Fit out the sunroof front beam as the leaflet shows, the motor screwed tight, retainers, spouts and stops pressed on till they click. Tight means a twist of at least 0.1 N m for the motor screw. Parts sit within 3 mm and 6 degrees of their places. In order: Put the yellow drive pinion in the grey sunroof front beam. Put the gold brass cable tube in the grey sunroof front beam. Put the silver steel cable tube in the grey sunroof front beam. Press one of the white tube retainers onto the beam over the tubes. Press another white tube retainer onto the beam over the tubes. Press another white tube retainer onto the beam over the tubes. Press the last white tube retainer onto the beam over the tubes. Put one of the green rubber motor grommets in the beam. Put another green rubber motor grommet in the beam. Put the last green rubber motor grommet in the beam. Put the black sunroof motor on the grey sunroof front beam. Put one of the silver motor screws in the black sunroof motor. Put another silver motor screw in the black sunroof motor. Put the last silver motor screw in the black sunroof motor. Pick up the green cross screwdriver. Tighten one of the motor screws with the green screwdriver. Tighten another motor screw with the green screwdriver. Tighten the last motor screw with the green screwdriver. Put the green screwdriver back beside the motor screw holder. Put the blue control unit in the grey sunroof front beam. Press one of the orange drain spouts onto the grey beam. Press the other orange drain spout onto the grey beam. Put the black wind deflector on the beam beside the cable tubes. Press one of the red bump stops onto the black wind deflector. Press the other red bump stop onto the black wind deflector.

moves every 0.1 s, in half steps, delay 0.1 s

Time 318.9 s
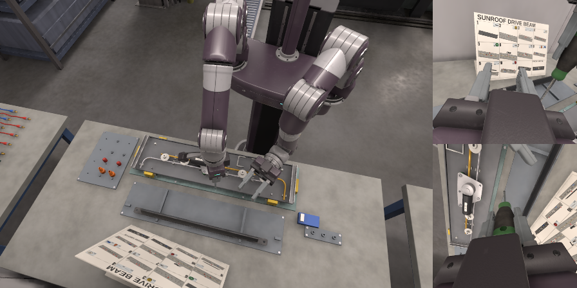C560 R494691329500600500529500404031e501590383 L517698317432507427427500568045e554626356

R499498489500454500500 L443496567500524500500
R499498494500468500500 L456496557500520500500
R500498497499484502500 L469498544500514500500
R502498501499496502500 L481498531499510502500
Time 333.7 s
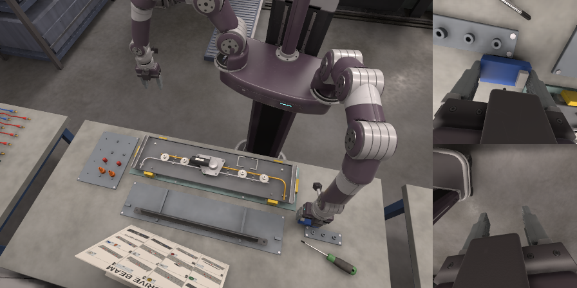C560 R420716452500600501401499511058e452596448 L585749306500600500403500524079e587626323

L499410502
L492402507
L482408517
L455440536
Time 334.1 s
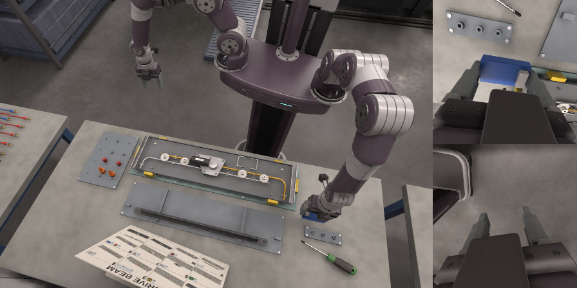C560 R421716452500600500401499511058e452596448 L583729307500600500403500524079e586609329

L430474555
L419492566
L418498568
L421500570
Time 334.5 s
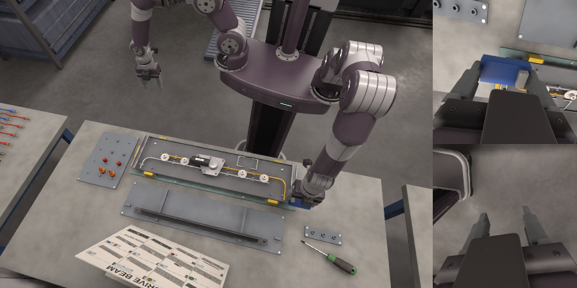C560 R420716452500600501401499511058e452596448 L568724319501600500403501524079e576600336

L423498574
L426498580
L428500581
L432500582
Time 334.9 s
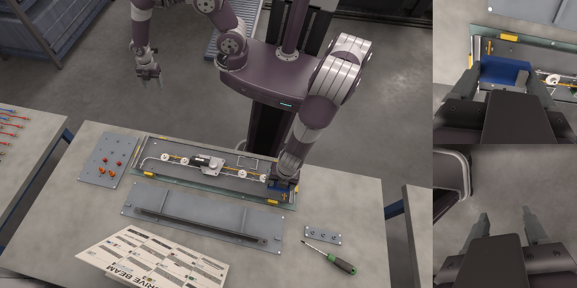C560 R420716452500600501401499511058e452596448 L551724335501600500403501524079e560599345

L437498582
L437498585
L439500587
L443508585500502500500
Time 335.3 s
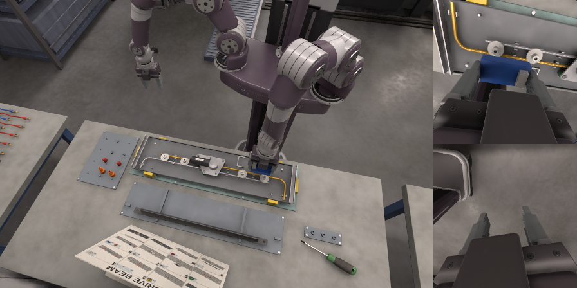C560 R420716452500600501401499511058e452596448 L536724354500600500403500524079e546598357

L448518574
L465540546
L484556518
L495550504
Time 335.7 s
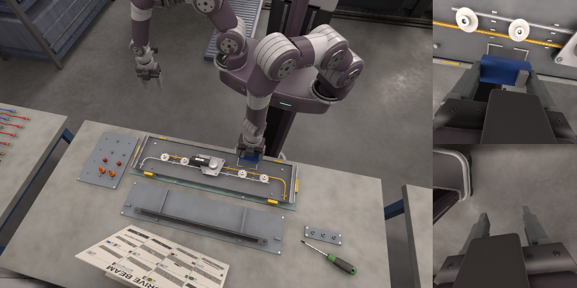C560 R420716453500600500401500511058e452596448 L527732367501600500403501524079e534604369

L502534501
L502516501
hold
hold
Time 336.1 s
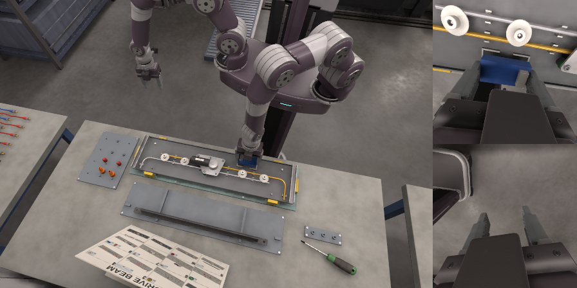C560 R421716452500600500401499511058e452596448 L527738367500600500403500524079e535612371

hold
hold
L504498501
L504500501
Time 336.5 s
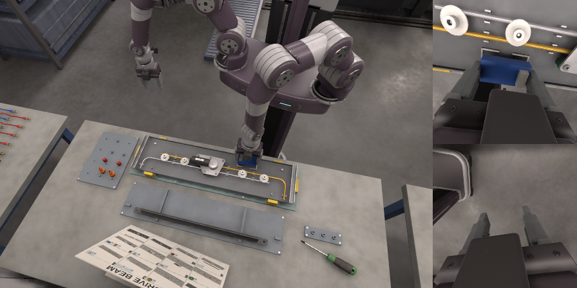C560 R420716452500600500401500511058e452596448 L527738367500600500403500524079e535612371

L506506499500498500500
L505508496500496500500
L504508498
L503510500
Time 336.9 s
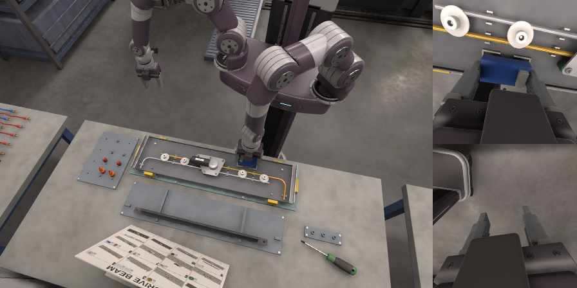C560 R420716452500600500401500511058e452596448 L527739366501600500403500523079e535613370

L503508500
L503508500
L503508502
L503508502
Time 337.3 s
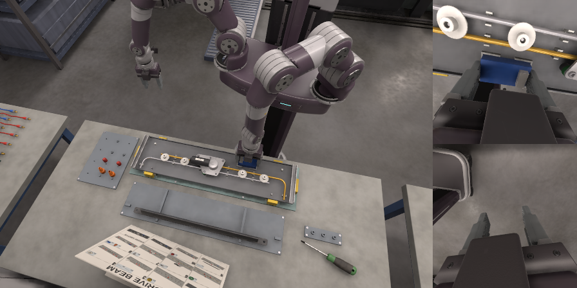C560 R420716452500600500401500511058e452596448 L527742366501600500403500523079e535616370

L503506500
L503498500
hold
hold
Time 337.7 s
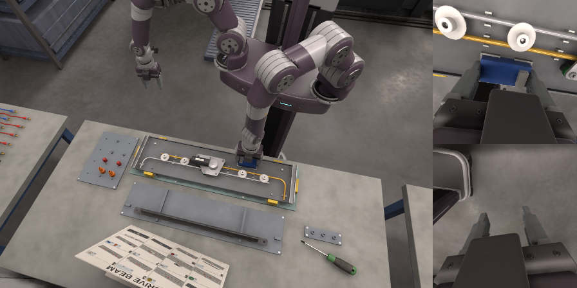C560 R421716453500600500401499511058e452596448 L527742366500600500403500523079e536616370

hold
hold
hold
R491502473500504500476 L503498502500500500511
R478508443500510500500 L503494502
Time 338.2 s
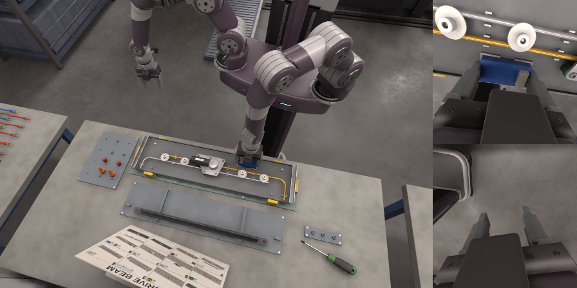C560 R420716452500600500401500511058e452596448 L527742366500600500403500523079e535616370

R468514420500512500500 L504470501
R463516406499514502500 L504440495500498500500
R463516404499516502500 L512422484500494500500
R463514404499516502500 L523416470500488500500
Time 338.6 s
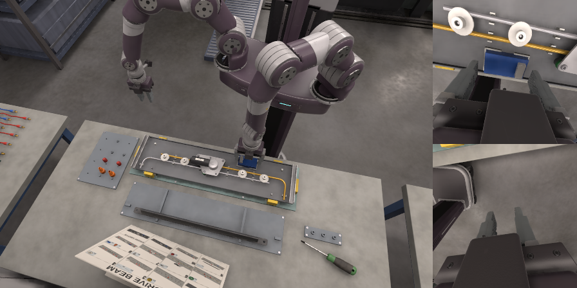C560 R413719433500600501402500521034e448600438 L528733366500600500402500522090e536610370

R464514402499514502500 L542440449500480500500
R461514400499514502500 L559470427500472500500
R461516400499516502500 L566488414501468498500
R461516400499516502500 L570494412500466497500
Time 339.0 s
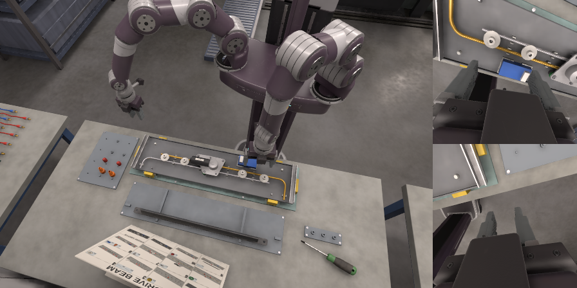C560 R404723411500600501405500532034e444608424 L537722352499600500400499505090e546597362

R464514412498514503500 L571496414498464499500
R470512427498512503500 L575494416498464499500
R480508447497508500500 L576492420498464499500
R486502462497506500500 L580494422498462499500
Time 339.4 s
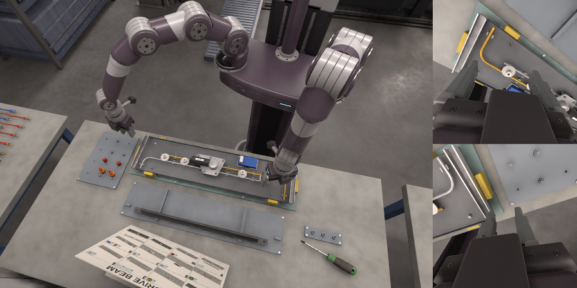C560 R397727393500600501409499541034e442618413 L552721334500600501402500478090e560597348

R493500480 L586494427498460499500
L591494434498460499500
L597494443498458499500
R502496501 L602492452500456497500
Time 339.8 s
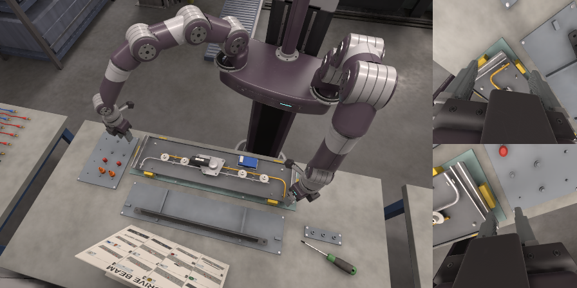C560 R396727389500600501410500543034e442622410 L571720318499600501413500450090e575597340

L607492466500456497500
L610494478498454499500
L612494492498456499500
L612492505500456497500
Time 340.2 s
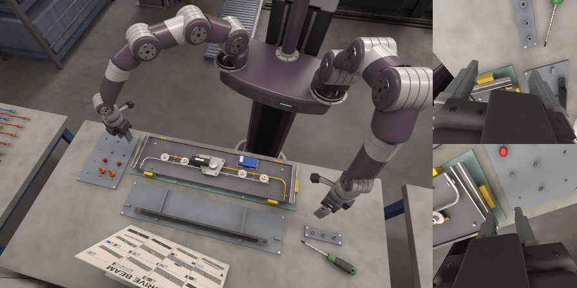C560 R396727389500600500410500543034e442622410 L594719311499600500435500424090e592597336

L611492517500458497500
L609494526501460498500
L608494537501460498500
L606494543500462497500
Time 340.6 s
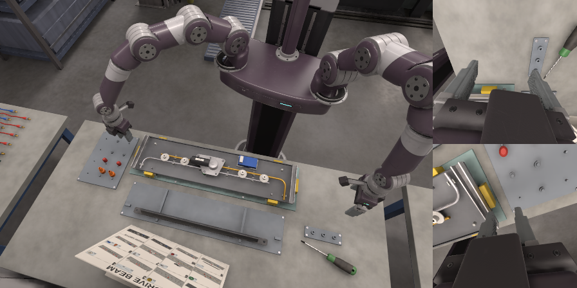C560 R396727389500600500410500543034e441622410 L617717315499600500462500408090e609596339

L602496548500464497500
L599496551501464498500
L599494556501464498500
L594494555501468498500
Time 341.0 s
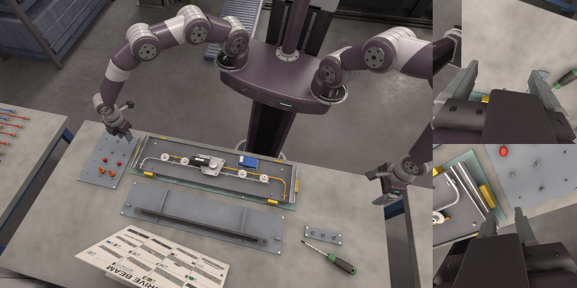C560 R396727389500600500410500543034e441622410 L639716326499600500488500401090e625595346

L585496550501472498500
L574496544501474498500
L556496535501480498500
L536498525501488498500
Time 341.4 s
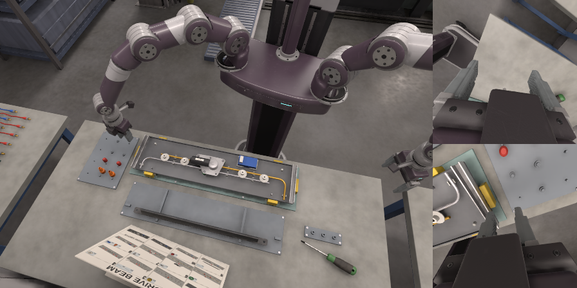C560 R396727389500600500410500543034e441622410 L656715336499600500509500400090e637595355

L519498515501494498500
hold
hold
hold
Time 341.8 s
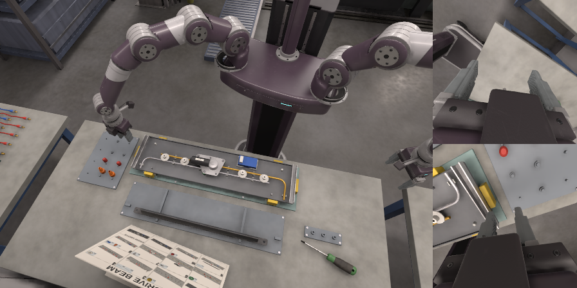C560 R396727389500600500410500543034e441622410 L660715338499600500513500401090e640595357

hold
hold
L500500503
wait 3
B503492508
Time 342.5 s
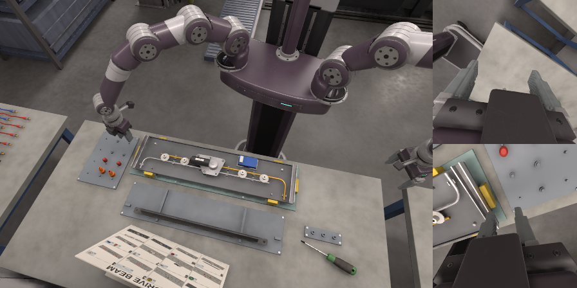C560 R396727389500600500410500543034e441622410 L660716338500600500513501401090e640595357

B508479522
R493502502500500500500 B513465537
R488508503 B517456546
B519452549
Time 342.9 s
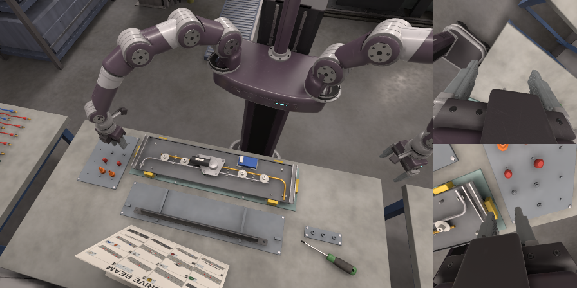C560 R389726377499600500406499535034e434622404 L657716348499600500521501402090e635595363

L498498499 B517456546
B513466536
B508480521
hold
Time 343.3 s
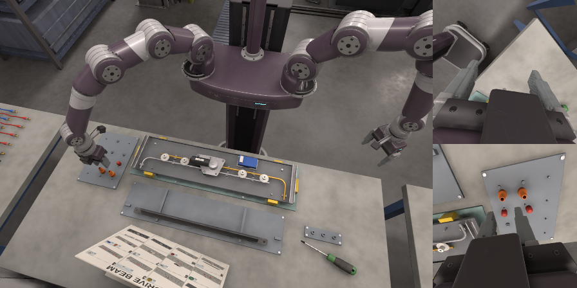C560 R376728357500600500403500523034e419622388 L645715361500600500533500406090e624595375

hold
hold
hold
hold
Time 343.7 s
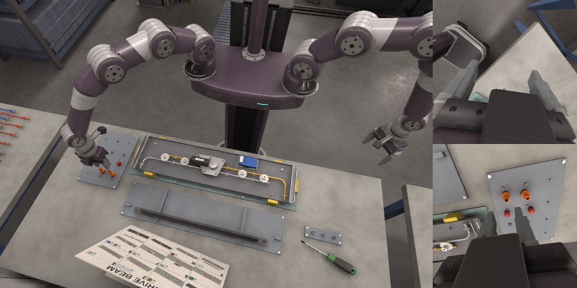C560 R379726356499600500403499523034e418622386 L648716362499600500534500406090e624595376

hold
hold
hold
hold
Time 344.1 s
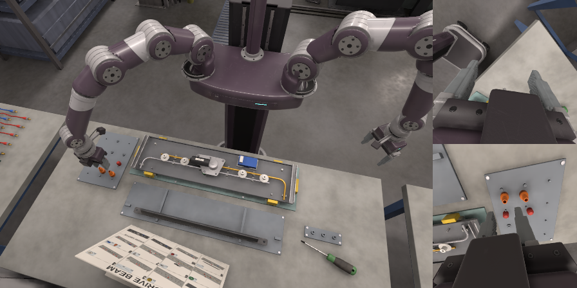C560 R377727356500600500403500523034e418622386 L647715362500600500534501406090e623595376

hold
R499524502
R499552502
R500570503
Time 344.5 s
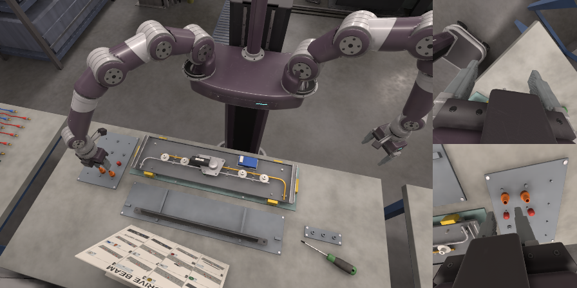C560 R378731356500600500403500523034e418624386 L647716362500600500534500406090e623595376

R502578504
R502570504
R502556504
R500540503
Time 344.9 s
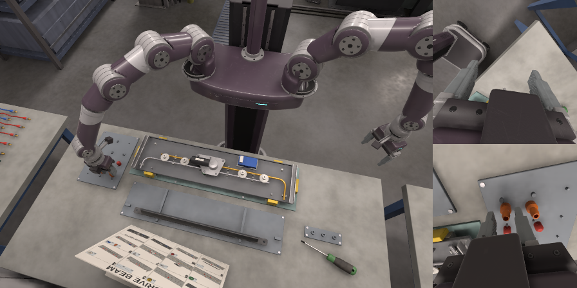C560 R378746356500600501403500523034e416637385 L647716362500600500534501406090e623595376

R500528503
R499514502
hold
hold
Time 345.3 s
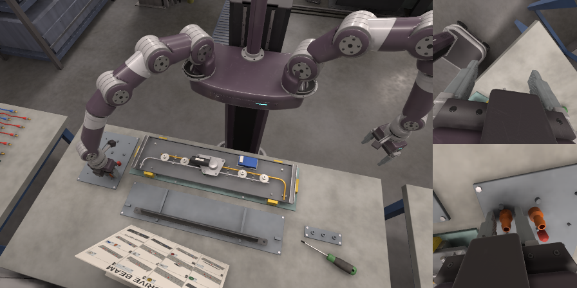C560 R378752356500600501403500523034e416644385 L647716362500600500534501406090e623595376

R502498501500500500466
hold
R500498503
hold
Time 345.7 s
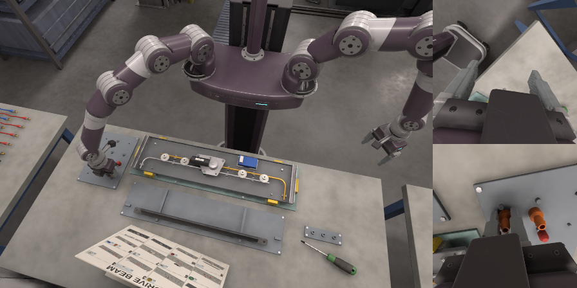C560 R378752356500600501403500523021e416644385 L647716362500600500534501406090e623595376

hold
hold
R502474501
R502446501
R500422503
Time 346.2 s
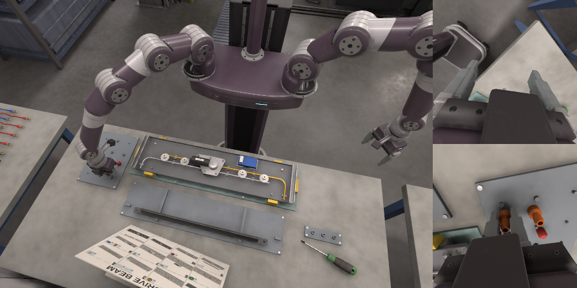C560 R378748356499600500403499523021e416642385 L647715362500600500534501406090e623595376

R506408502
R527408501
R554422501
R581452499
